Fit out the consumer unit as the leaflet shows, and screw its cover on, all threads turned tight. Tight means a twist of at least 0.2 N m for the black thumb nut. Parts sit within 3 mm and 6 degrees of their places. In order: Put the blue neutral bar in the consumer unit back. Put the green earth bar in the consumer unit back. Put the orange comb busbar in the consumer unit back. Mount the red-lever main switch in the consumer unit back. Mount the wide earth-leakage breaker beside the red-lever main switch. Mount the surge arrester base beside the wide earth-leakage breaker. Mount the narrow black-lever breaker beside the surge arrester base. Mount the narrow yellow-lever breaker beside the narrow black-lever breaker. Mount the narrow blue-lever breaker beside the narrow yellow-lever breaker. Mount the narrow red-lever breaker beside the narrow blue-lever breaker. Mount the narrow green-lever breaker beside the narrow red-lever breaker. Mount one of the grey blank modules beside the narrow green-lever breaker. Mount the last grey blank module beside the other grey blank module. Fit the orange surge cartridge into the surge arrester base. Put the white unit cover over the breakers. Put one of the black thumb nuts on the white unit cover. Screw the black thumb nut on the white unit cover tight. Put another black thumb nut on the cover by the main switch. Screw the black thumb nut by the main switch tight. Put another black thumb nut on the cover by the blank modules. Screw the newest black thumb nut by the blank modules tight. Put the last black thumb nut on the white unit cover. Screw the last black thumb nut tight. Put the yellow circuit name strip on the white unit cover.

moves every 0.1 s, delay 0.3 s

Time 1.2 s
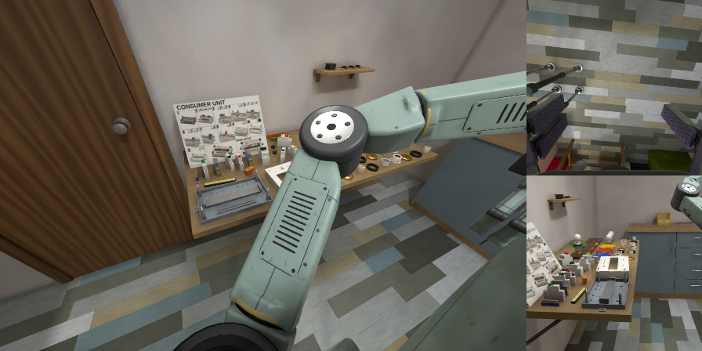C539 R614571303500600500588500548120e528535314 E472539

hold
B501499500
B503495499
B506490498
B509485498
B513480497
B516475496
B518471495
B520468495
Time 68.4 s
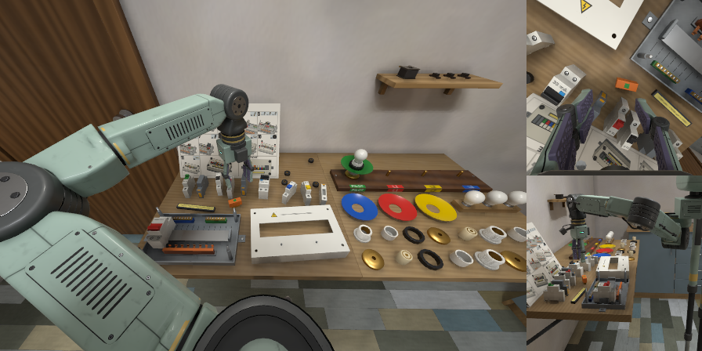C542 R482599357499600500422499437058e427546286 E500542

R516498511501481500500e511495514
R516499511501481500500e509503516
R516500512500481500500e509508519
R517500512500482500500
R517499511500482500500
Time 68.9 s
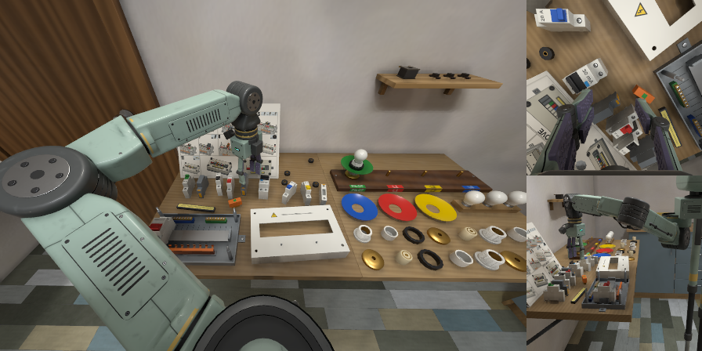C542 R491598363499600500451500413058e432546294 E500542

R517500510500481500500
R513509509500482500500
R510520508501483500500
R505529505501489499500
R502532501e496516504
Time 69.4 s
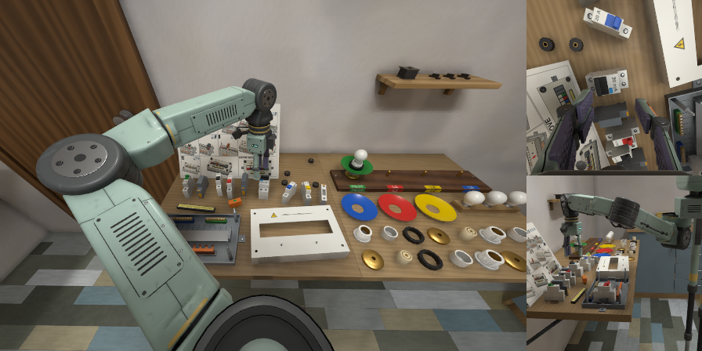C542 R498599368499600499480499402058e438545302 E500542

R500526499
R500517499500500500500
R499507500
hold
hold
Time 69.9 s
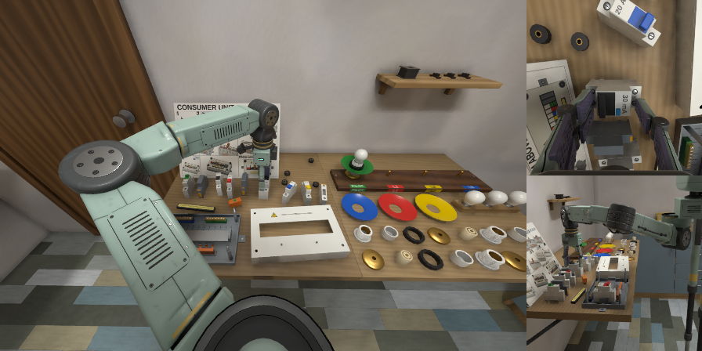C542 R500613369500600500490500401058e438550304 E500542

hold
R501500500500500500460
R501500501500500500460
R501500501500500500460
R500500500500500500460
R500500500500500500490
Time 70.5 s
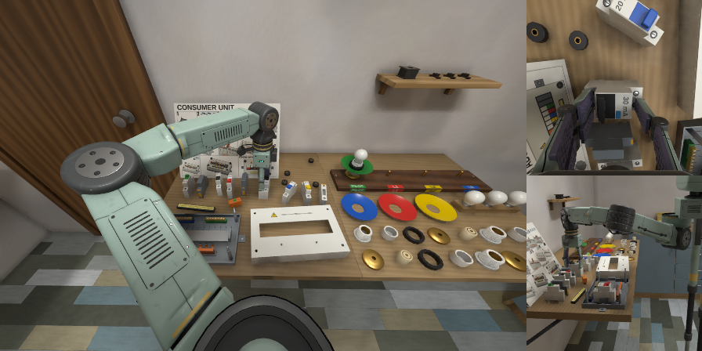C542 R500613369500600499490500401049e438550304 E500542

R500500500500500500490
R500500500500500500490
hold
hold
hold
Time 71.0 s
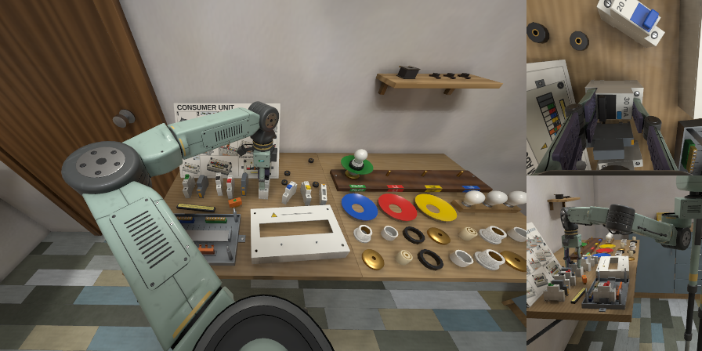C542 R500613370500600499490499401044e438550304 E500542

R500485500
R500470499
R500460497
R500459496e502492498
R500458496e501499501
R500462495500501500500
R495475493500508500500
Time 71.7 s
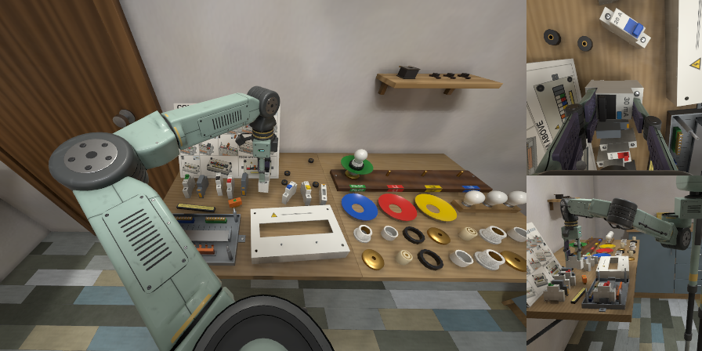C542 R500596368500600500490500401044e439545303 E500542

R489490491500516500500
R486499490500519500500
R486500489500520500500
R487499488500520500500e490503488
R486499488499519500500
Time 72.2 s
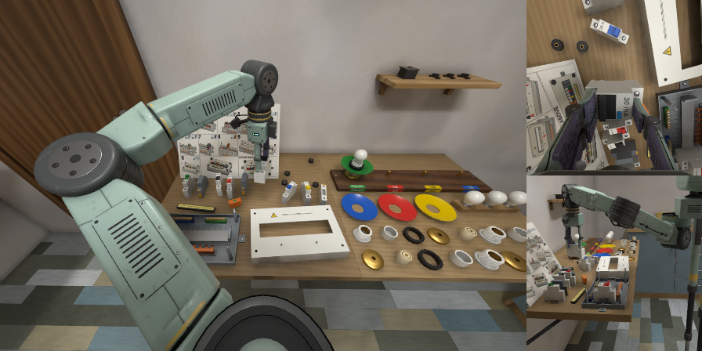C542 R496588364500600500471500404044e436545299 E500542

R486499489499519501500
R486499490500520500500
R486500490500520500500
R486500490500519500500
R486499489500519500500
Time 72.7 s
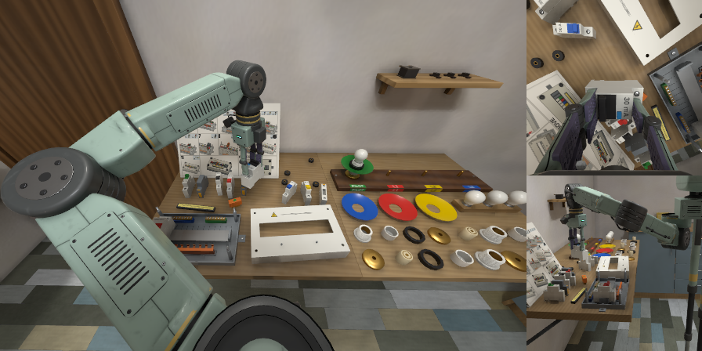C542 R488587358500600500436500423044e430548293 E500542

R486499489500519500500e491502487
R486499489500520500500
R486499490499520500500e493496484
R486500489499519500500e494492481
R485499489500519501500
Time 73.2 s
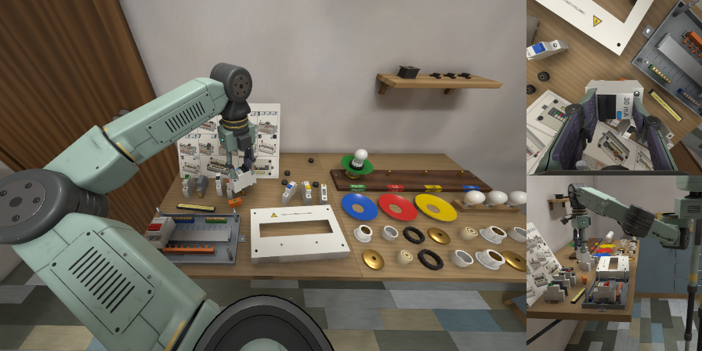C542 R481588352500600501413500451044e425551287 E500542

R486499489500519500500
R486499489499519500500e493501484
R486499490500519500500e495493481
R486498490500519500500
R486499489500520500500e494501484
